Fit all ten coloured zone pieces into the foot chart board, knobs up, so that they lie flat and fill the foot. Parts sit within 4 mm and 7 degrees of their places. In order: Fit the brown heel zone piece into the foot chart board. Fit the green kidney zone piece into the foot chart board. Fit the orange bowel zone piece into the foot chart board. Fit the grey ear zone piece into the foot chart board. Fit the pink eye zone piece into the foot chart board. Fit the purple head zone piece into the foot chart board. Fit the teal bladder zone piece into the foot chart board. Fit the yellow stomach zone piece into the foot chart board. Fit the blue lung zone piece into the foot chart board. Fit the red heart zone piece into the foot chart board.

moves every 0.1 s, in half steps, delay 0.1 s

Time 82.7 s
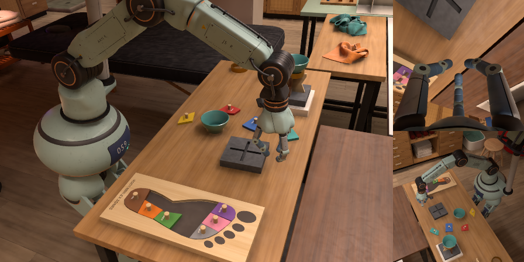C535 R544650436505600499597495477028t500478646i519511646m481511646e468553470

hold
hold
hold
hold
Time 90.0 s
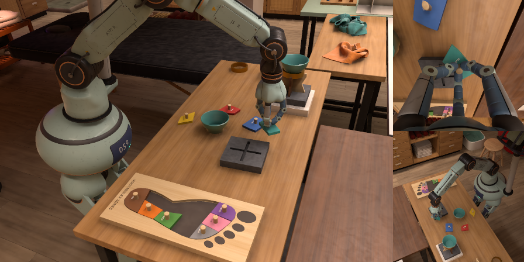C535 R542653474501600500565499424006t500491646i510506646m490505646e468546488

R441498458500488503500
R440500459498488501500
R440502459500486500500
R439500462500486500500
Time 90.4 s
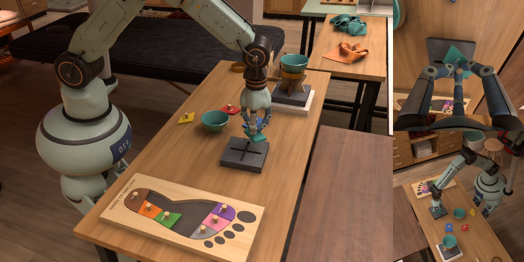C535 R529653465500600500572499431006t500491646i510506646m490506646e461539485

R441496461498488501500
R444496461498488501500
R444498461500488503500
R444500461500488503500
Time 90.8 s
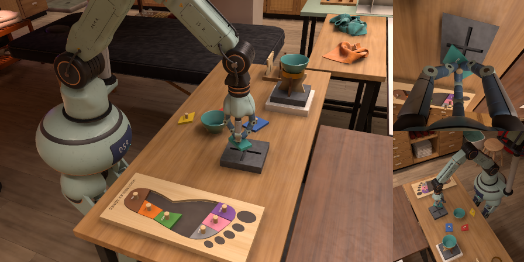C535 R516652457500600499578500438006t500491646i510506646m490506646e454534482

R444500461500488500500
R441502461500488500500
R442502460498486501500
R442502460498486501500
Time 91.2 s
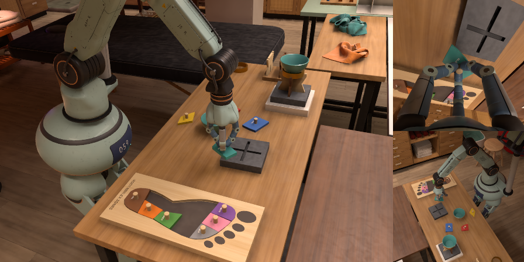C535 R504652448500600499584499446006t500491646i510506646m490506646e448530479

R442500460498488501500
R442498460500488503500
R445498460501488502500
R444500461500488500500
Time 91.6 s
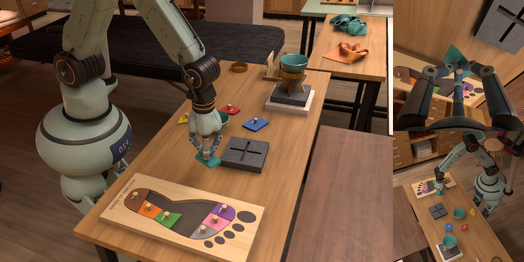C535 R491652439500600499589500454006t500491646i510506646m490506646e442528476

R441502461498488501500
R440500459498488501500
R440500459498486501500
R442500460498486501500
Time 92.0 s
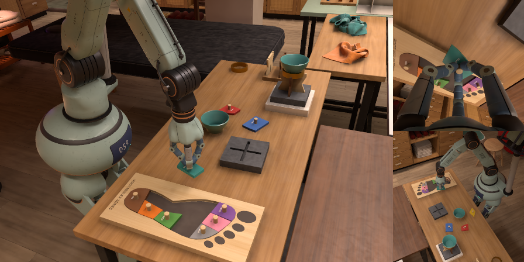C535 R478652430500600499593499463006t500491646i510506646m490506646e437526473

R444504461498488501500
R444510461498488501500
R444516464500488503500
R449526467501492502500
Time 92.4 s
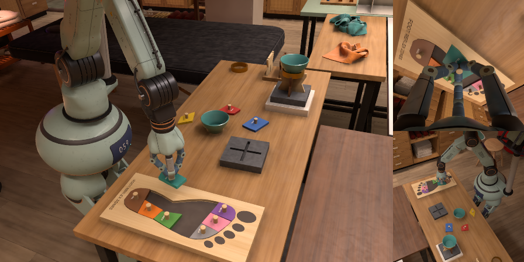C535 R466654422500600499596500472006t500491646i510506646m490506646e433526469

R458534472500496500500
R472538482
R487534490
R496524495
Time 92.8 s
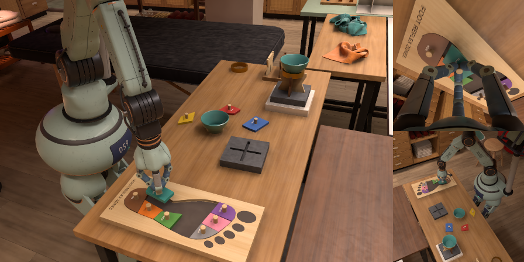C535 R460662417500600499597500474006t500491646i510506646m490506646e434529463

R499514498
hold
hold
R501500502
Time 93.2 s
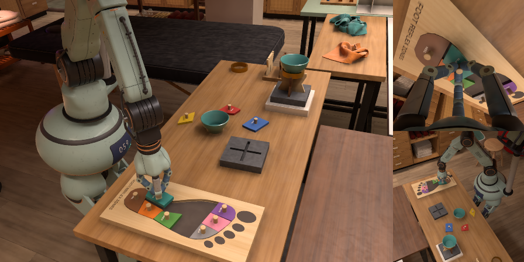C535 R459664417500600499597500474006t500491646i510506646m490506646e435530462

hold
R500500500
R496504498
R495506497502502499500
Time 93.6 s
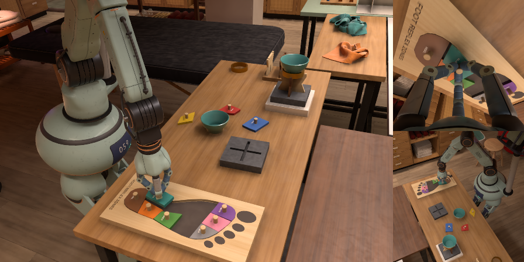C535 R459664417500600499597500474006t500491646i510506646m490506646e435530461

R496504498
hold
hold
R500500500
hold
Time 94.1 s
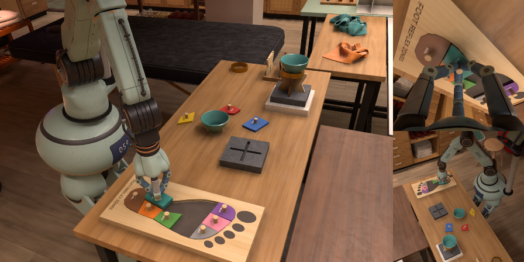C535 R459665417500600499596500473006t500491646i510506646m490506646e435531461

hold
R500500500500502500500
R502504499i481489487m519492488
R502508499
R500508500
R498506501
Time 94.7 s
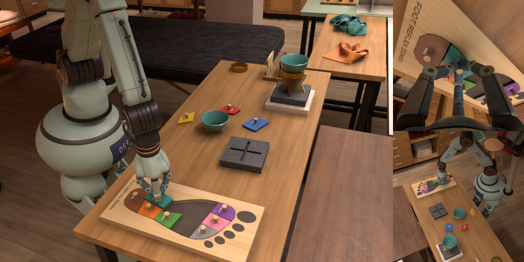C535 R459666417500600499596500472006t500491646i510506646m490506646e435532460

R498506501
R498506501
hold
R498502501
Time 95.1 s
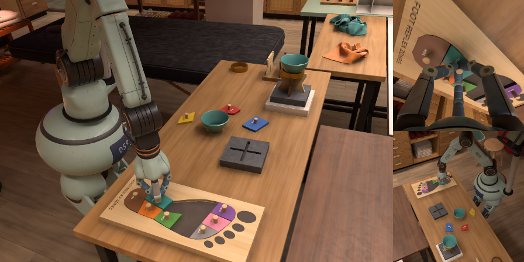C535 R459667417500600499596500472006t500491646i510506646m490506646e436532459

hold
hold
hold
Rt500507496i490494494m510496495
Rt500499500i499500500m501500500
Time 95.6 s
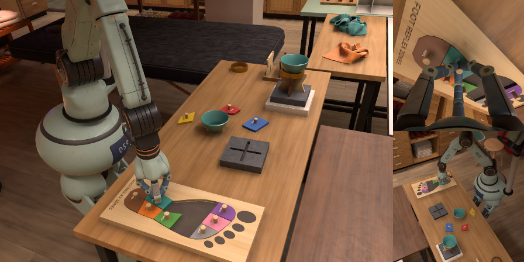C535 R458667417500600499596500472006t500491646i510506646m490506646e435532459

Rt500498500i502501500m498501500
Rt500496500i503502500m497502500
Rt500490500i508504500m492505500
Rt500490500i509505500m492505500
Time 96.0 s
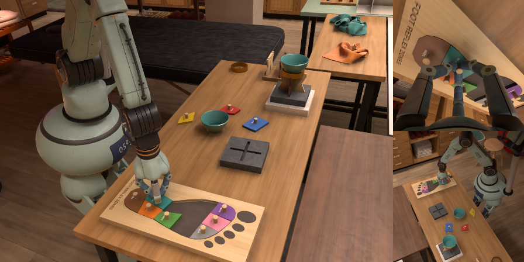C535 R458667417500600499596500472015t500486646i514508646m486508646e435532459

Ri505503500m495503500
hold
R500496500
R500490500
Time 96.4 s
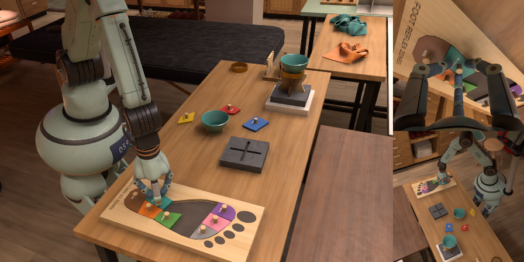C535 R458667417500600499596500472028t500478646i519511646m481511646e435532460

R500478500
R502464499t500500501
R502466499
R500482500
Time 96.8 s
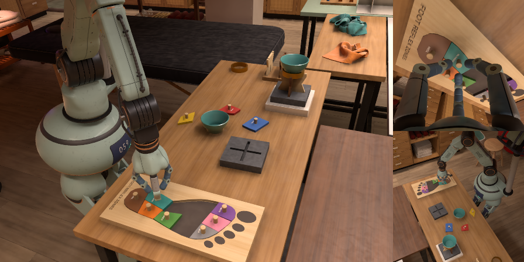C535 R459661417500600499596499472028t500478647i519511646m481511646e433529463

hold
hold
R500496500500498500500
R500490500
R501476502500498500500
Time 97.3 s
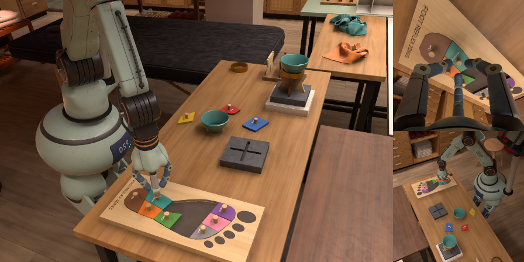C535 R459660417500600499596500473028t500478647i519511646m481511646e432528464

R502466509500498500500
R506464529500496500500
R508470550500494500500
R511480566500494500500
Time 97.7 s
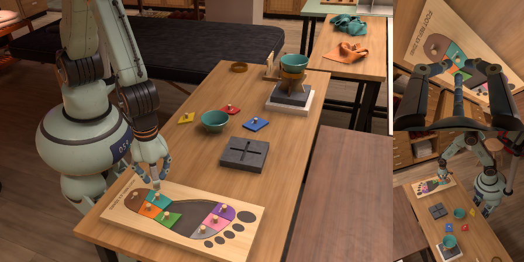C535 R459653421500600499597499475028t500478647i519511646m481511646e429523471

R514490572503494500500
R515498574503494500500
R513502575500494500500
R512502576500494500500
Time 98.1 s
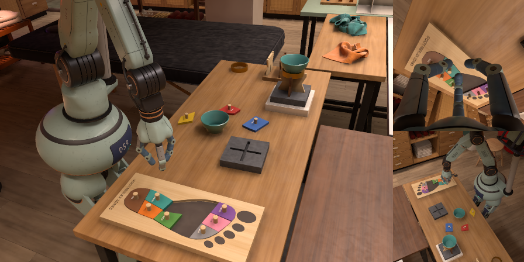C535 R462651437500600499598500480028t500478647i519511646m481511646e428520480

R512500579502494499500
R513498578503494500500
R513498578503494500500
R512500573502494499500
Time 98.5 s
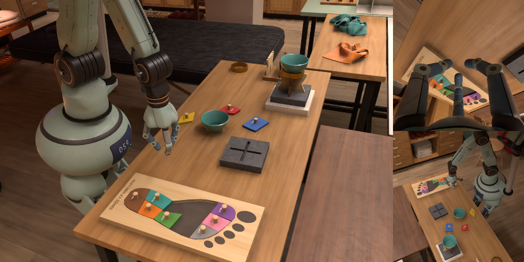C535 R465651454500600499599500484028t500478647i519511646m481511646e425518488

R511500572502494499500
R512502573503494500500
R516502575503494500500
R516502575500494500500
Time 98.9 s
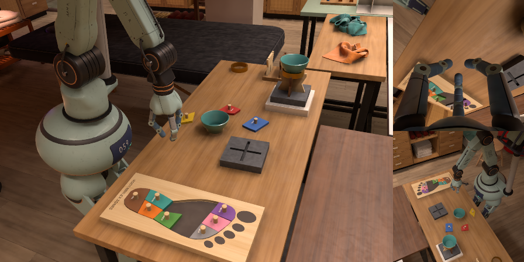C535 R467651470500600499599500489028t500478647i519511646m481511646e424516493

R512502576500492500500
R512498576503494500500
R513496578503494500500
R515500577502494499500
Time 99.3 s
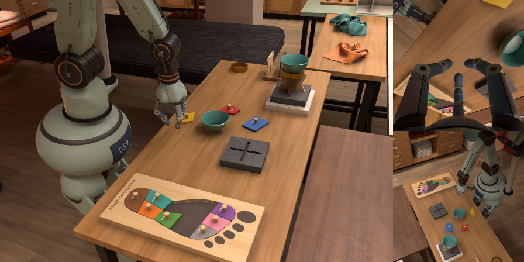C535 R470651487500600499600500493028t500478647i519511646m481511646e423516497

R516502578502494499500
R516504578503494500500
R516504578503494500500
R515506577503494500500
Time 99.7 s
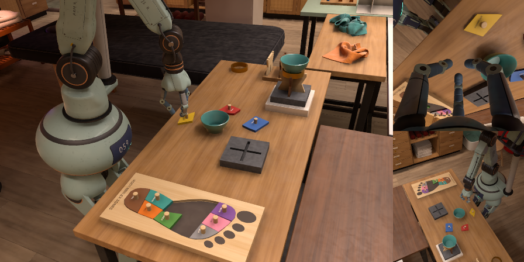C535 R473652504500600499600500498028t500478647i519511646m481511646e426517501

R513512575503494500500
R511526569503494500500
R509536555502494499500
R506540535
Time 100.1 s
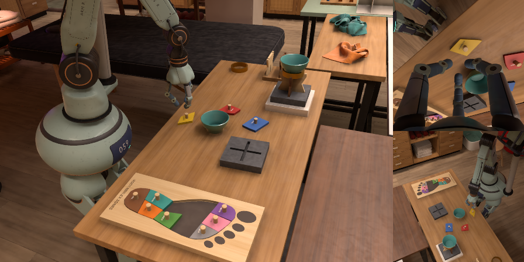C535 R476656519500600499600500503028t500478647i519511646m481511646e434519506

R501538517
R501528507503500500500
R501516502
R502514499
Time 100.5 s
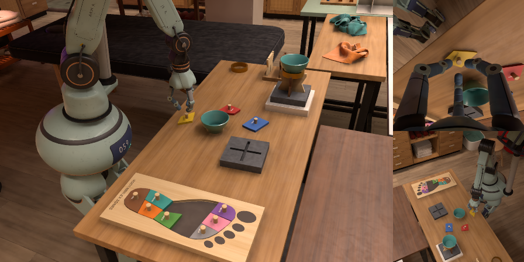C535 R476663523500600500600500504028t500478647i519511646m481511646e440522508

R499520498
R500524500
R500524500
R500520500
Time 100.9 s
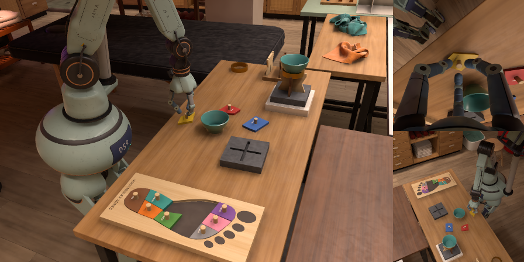C535 R476667523500600500600500504028t500478647i519511646m481511646e445525509

R500516500
R502512499
R502508499
R502504499
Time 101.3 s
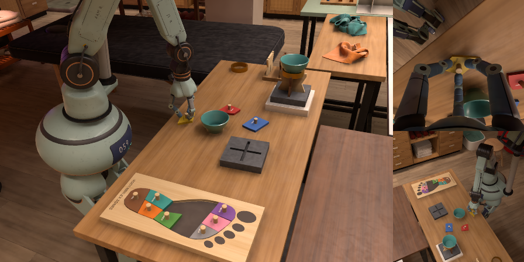C535 R477670523500600500600500504028t500478647i519511646m481511646e447527510

hold
hold
Rt500506500i497498501m504498501
hold
Rt500506499i496498500m504498500
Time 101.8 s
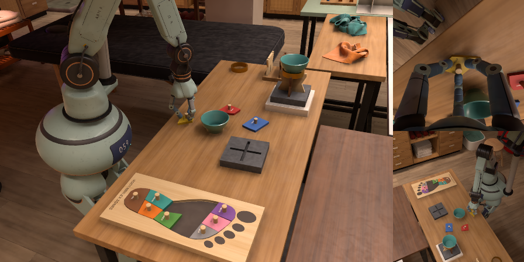C535 R477670522500600500600500504024t500481647i518510647m482510647e448527510

Rt500506500i495497500m505497500
Rt500505500i495497500m505497500
Rt500505500i495497500m505497500
Rt500505500i495497500m505497500
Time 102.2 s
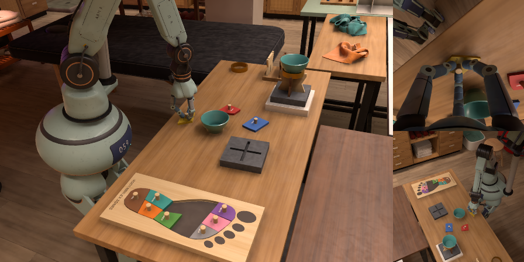C535 R477670522500600500600500504012t500488647i513508647m488507647e448527510

Rt500502500i495497500m502499500
Rt500504498i495497497m506496497
Rt500510494i487493492m514492491
Rt500514491i482490487m519489486
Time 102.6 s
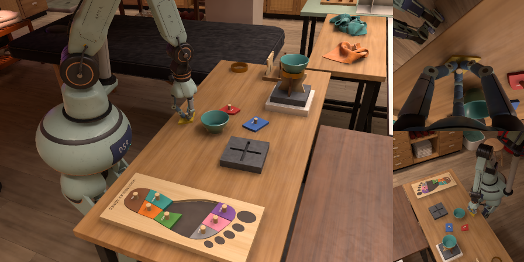C535 R477670522500600500600500504008t500489647i511506647m489506648e448527510

Rt500511494i486492491m515491490
hold
Rm515492491
Rt500511494i486492491
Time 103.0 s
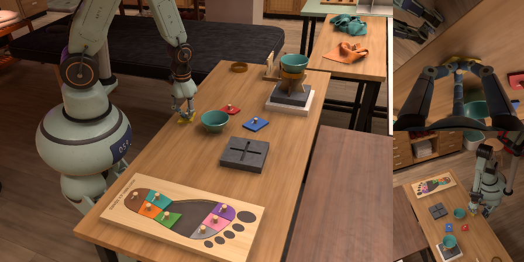C535 R477670522500600500600500504006t500490646i510506646m489505647e448527510

hold
Ri485491490m517492490
Rt500512493
Rm517491489
Ri484491489m518491489
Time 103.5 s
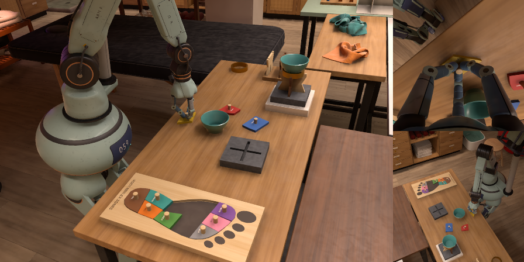C535 R477670522500600500600500504006t500490646i510506646m490506647e448527510

R500494500t500513493i484490489
R500488500i483490489m519490488
R498476501
R500464500
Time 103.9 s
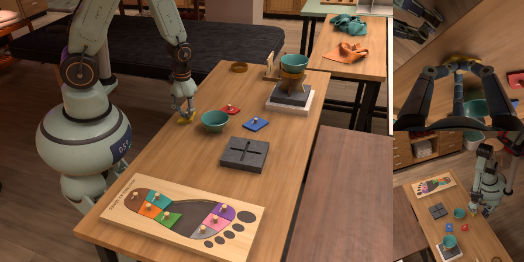C535 R477669522500600500600500504006t500490646i510506646m490506647e445525509

R499450498t500514492i482489488m520490487
R499440496500502500500
R500436487500504500500
R498438476498506501500i481489487m521489486
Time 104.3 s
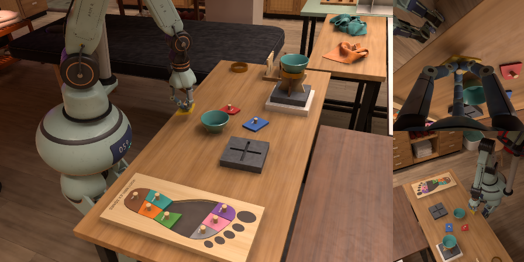C535 R477657522501600500600499503006t500490646i510506646m490506647e433519506

R498452457498506501500
R499470443500506500500
R502484433500506500500
R500492429498506501500
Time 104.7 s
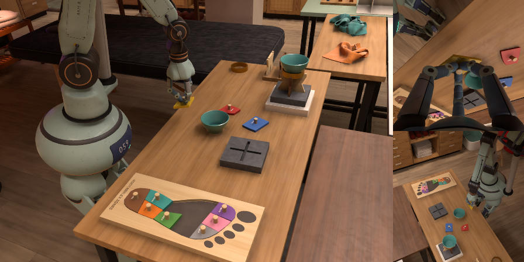C535 R476648510501600501600499498006t500490646i510506646m490506646e424516501

R499496428498506501500
R499498428
R500500429497506500500
R500500429497506500500
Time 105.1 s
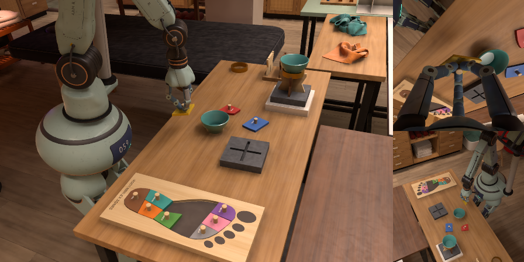C535 R476647496500600501600500494006t500490646i510506646m490506646e423516498

R499500428497506500500
R499500430497506500500
R499498430498506501500
R499498428500506500500
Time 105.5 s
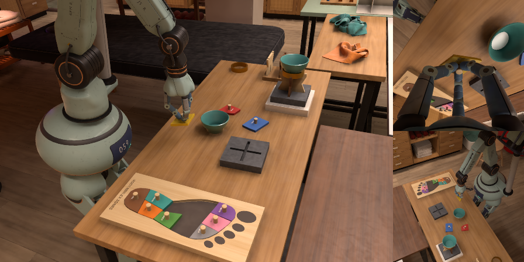C535 R476647481500600500599500490006t500490646i510506646m490506646e424516495

R498500426499506498500
R498502429497506500500
R498502429497506500500
R499502428498506501500
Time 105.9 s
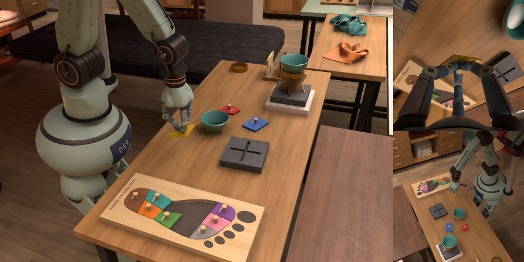C535 R476647465501600500599499485006t500490646i510506646m490506646e427518490

R499502428498506501500
R499502430497506500500
R500502432497506500500
R502502433
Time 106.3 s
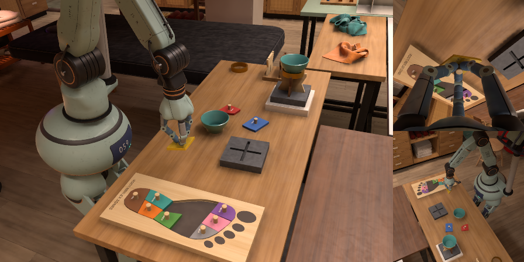C535 R475647449501600500598499481006t500490646i510506646m490506646e430520484

R500502432500506500500
R499502430500506500500
R499500428497506500500
R499502428497506500500
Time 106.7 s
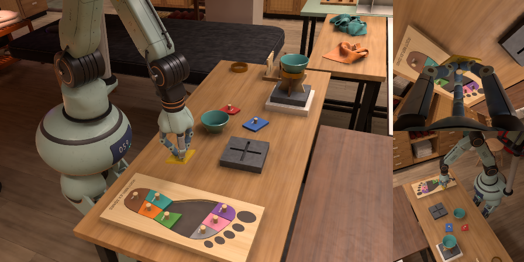C535 R475648434500600500597500477006t500490646i510506646m490506646e433523476

R499506430497506500500
R499512430500506500500
R497520434500506500500
R500530440497506500500i482488487m522490486
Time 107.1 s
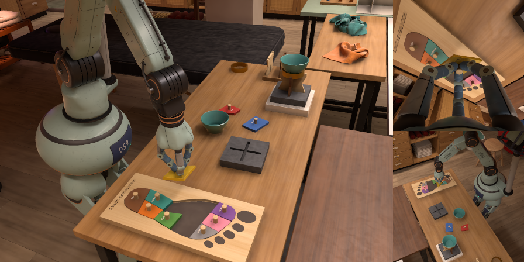C535 R475650419500600500596500472006t500490646i510506646m490506646e436528467

R501544455497504500500
R500552469
R500548484
R499538493
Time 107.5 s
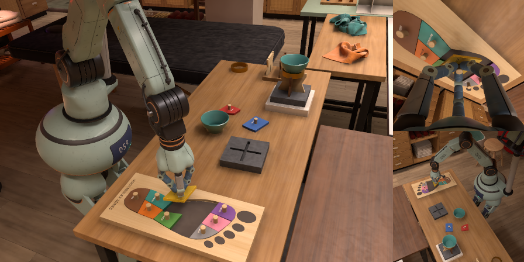C535 R475659410500600500595500470006t500490646i510505646m490506646e440535459

R499526498
R498516501
hold
hold
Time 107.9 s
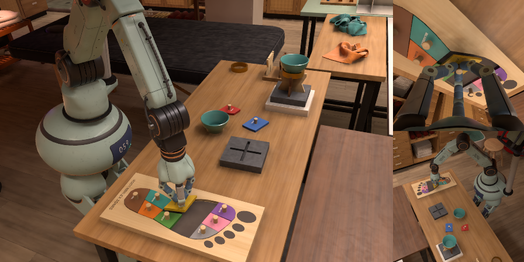C535 R475664409500600499595499470006t500490646i510505646m490506646e442537457

hold
R500500500499504498500
R498504501499506498500
R497506503499506498500
R498508501
